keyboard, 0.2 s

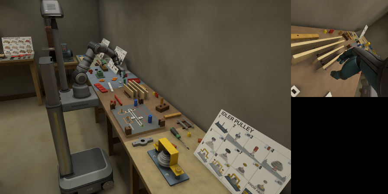R -211 614 1781, 0 100 0, 69 0 -73, 35, tips 13 16 104, 17 63 105, 4 64 105. Base. Camera 765, 1 42 91, 100 -2 0

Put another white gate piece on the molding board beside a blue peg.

> a13 f12 w31 e3
